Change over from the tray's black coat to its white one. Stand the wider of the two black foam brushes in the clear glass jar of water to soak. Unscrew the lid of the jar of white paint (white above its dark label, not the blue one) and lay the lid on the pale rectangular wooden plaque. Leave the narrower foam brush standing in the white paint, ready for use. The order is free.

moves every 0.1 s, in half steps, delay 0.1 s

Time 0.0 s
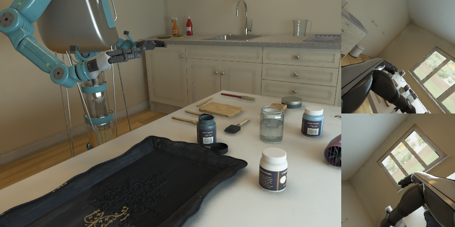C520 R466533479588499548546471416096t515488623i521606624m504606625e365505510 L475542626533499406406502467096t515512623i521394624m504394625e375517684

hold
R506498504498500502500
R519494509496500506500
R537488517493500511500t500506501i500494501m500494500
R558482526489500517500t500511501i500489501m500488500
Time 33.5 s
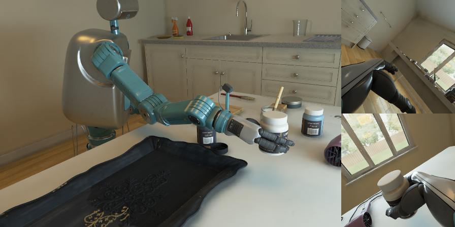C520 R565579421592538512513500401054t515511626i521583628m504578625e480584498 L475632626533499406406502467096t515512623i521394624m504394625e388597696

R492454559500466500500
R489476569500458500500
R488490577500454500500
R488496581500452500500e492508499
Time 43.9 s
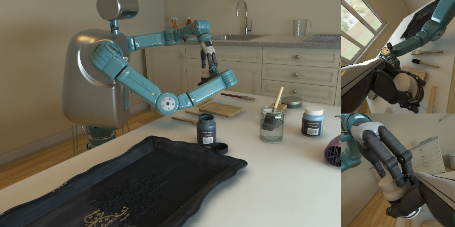C520 R536587598429537560564499577053t515513626i521587628m504574626e490591531 L540571595500600499457501590050t522487625i520421625m503424625e497536680

L496500500502428500500t499463490
L496500498502428502500
L496500498502428502500
L496500498502428502500e503466462
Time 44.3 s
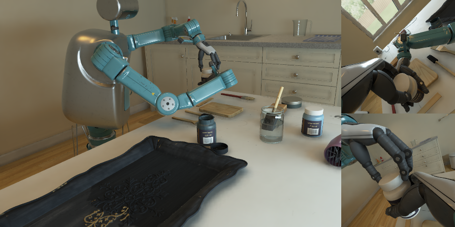C520 R536587598429537560565500576053t516512626i521587628m505574626e490591531 L540571595500600499418501557050t519487625i520421625m503423625e497530678

L498500498502426502500
L498498498502426502500t501464490m502512496
L498498498502428502500
L496500500502428502500e501480434
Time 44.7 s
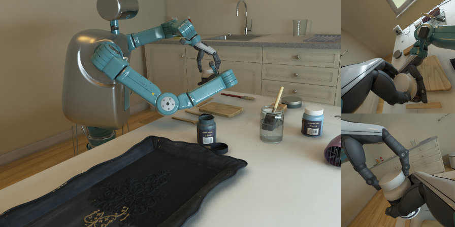C520 R536587598429537560565500576053t517512626i521587628m505574626e490591531 L540571595500600499400500508050t518487625i520421625m503423625e498525667

Rt501519499i499488501m500491497 L496500498502432502500t500464491
L496498498502456500500
hold
hold
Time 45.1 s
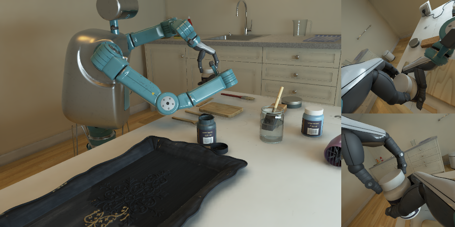C520 R536587598429537560565500576054t516512626i520588628m504573626e490591531 L540571595501600500405501470051t516487625i521421625m504422625e497523659

L498500500500500502500
Lt501472494i500519497m501510498
Rt500520499i500486500m500492497 L500498500t500490499i500506499m500503499
Lt500501500i500499500m500499500
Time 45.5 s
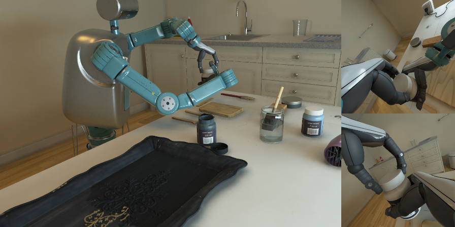C520 R536587598429537560565500576054t516511626i520588628m504573626e490591531 L540571595501600500405501469051t516487625i521420625m504422625e497523659

Lt500501500i499499500m500499500
Rt500521499i500492501 Lt500502500i499499500m500499500
Lt500502500i500498500m500498500
Lt500506500i500495500m500495500
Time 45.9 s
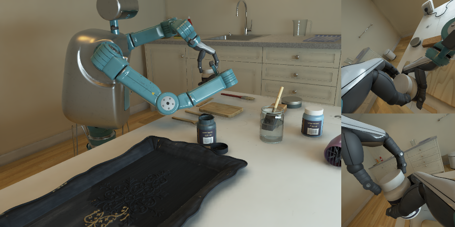C520 R537588598429537560565500576053t514512626i521587628m504574626e490591531 L540571595500600500405500469056t516490625i520418625m504420625e497523658

Lt500509499i500490500m500490500
Rt503520499i500487500 Lt499506500i500493500m500492500
Lt499502500i500498500m500496500
hold
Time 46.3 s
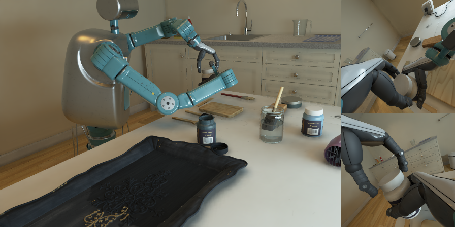C520 R537588598429537560565500576052t514512626i521585628m504573626e490591531 L540571595500600500405500469073t516498624i521409625m504411625e497523658

Lt500498500
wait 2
L500500500500502500500
L498500500500518500500
L498502500500538500500
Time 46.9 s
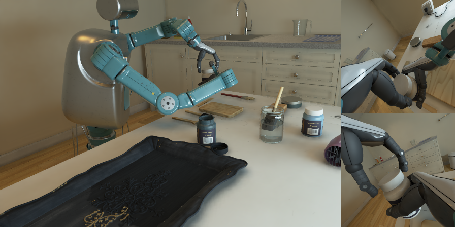C520 R537587598429537560565500576051t514513626i521584628m504574626e490591531 L540571595500600500404500471070t515496624i521411625m504411625e497523660

L500502502500562500500
Rt504520499i499492501 L502500500500580500500e497512568
L500498500500590502500
L500500500498592502500
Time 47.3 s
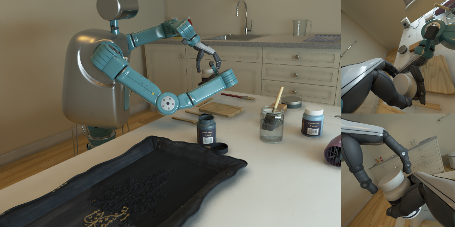C520 R536588598429537560565500576052t515512626i521586628m504574626e490591531 L540571595500600501402500519070t515496624i521411625m504411625e497526672

L500500500498592500500
L500500502498590500500
L500500500500590500500
L500500500500590500500
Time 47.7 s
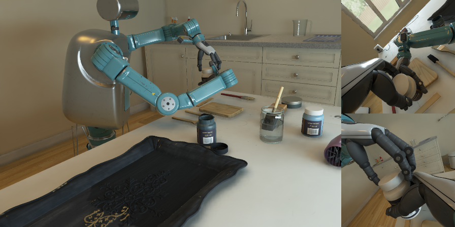C520 R537587598429537560565500576053t515512626i520588628m504573626e490591531 L540571595500600500435500576070t515496624i521411625m504411625e497534680

L500500500500592500500
L500500500500592500500e511522455
L500500500500592500500
Rt502519499i500487501 L500500500500588500500
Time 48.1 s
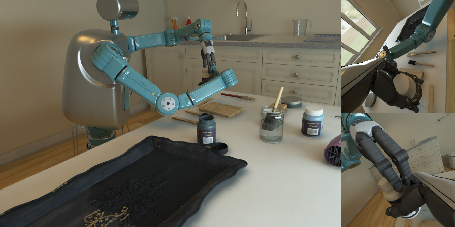C520 R537587598429537560565500576053t515512626i520588628m504573626e490591531 L540571595500600500496500600070t515496624i521411625m504411625e499539671

L500502498500574500500
L500500498500554500500t500498500i501502500m500503500
L498498500500528500500t500495500i501505500m500505500
Li500505500m500505500
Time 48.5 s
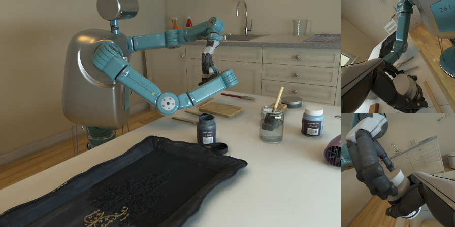C520 R537588598429537560565500576054t515512626i521588628m504573626e490591531 L540571595499600499542501591068t515495624i521412625m504412626e500538657

L502500502502502498500t500496500i500505500m500505500
Lt500496500i500505500m500505500
L500500500t500496500i500505500m500505500
Lt500496500i500501500m500505500
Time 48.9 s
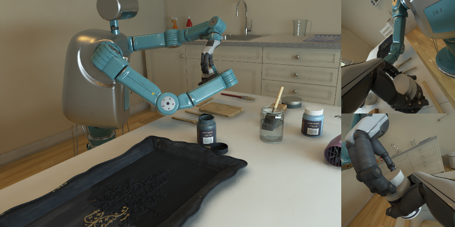C520 R537587598429537560565500576054t515512626i521588628m504573626e490591531 L540571595500600500544500590057t515490624i521418625m504419626e500538657

Lt499500500m500501500
Lt500493499i500505499m500502499
Lt501486499i499510499m500504499
Lt501481498i499512499m500506499
hold
L500498500t501481497i500514498m501508498
hold
L500500500
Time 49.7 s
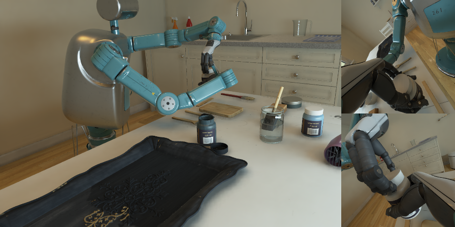C520 R537587598429537560565500576054t515512626i521588628m504573626e490591531 L540571595500600500544500590052t515487624i521419625m504420625e500538657

Lm500508499
hold
hold
L500500500500496500500
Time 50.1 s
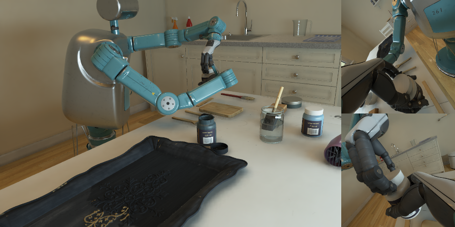C520 R537587598429537560565500576054t515512626i521588628m504573626e490591531 L540571595500600500544500590052t515487624i522420625m504421625e500538657

L500500500500480500500
L500500500500462500500e500504552
Rm500493498 L500500502500438500500
L500500502500418500500
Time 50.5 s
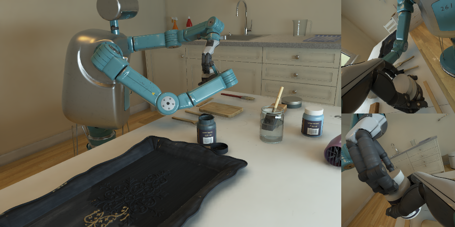C520 R537588598429537560565500576054t515512626i521588628m504573626e490591531 L540571595500600500526500597052t515487624i522420625m504421625e500539666

L500500502500410500500
L500500502500408500500e486472559
L500500502500408500500
L498500502500408500500
